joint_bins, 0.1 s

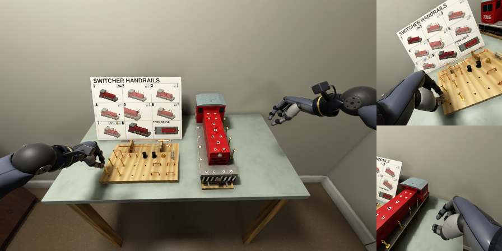R joints 72 75 -67 100 -87 47 -149, 580 -321 1013, 8 50 -86, 100 0 9, 4, tips 15 32 125, 16 60 125, 6 43 74, -10 40 66, -21 39 59. L joints 22 73 -29 126 47 -63 58, 483 304 899, 7 -17 -98, -99 -10 -5, 0, tips 15 -40 124, 16 -54 125, 6 -44 67, -10 -41 60, -21 -40 54. Torso joints 655. Base. Camera 135 -2 1375, 76 -2 -65, -2 -100 0

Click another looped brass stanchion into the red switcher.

128 128 128 128 128 128 128 12 128 128 128 128 128 128 128 128 128 128 128 128 128 128 128 132 129 130 129 133 124 127 0 128 128 128 128 128 128 128 128 128 128 128 128 128 128 128 128 128 128 128
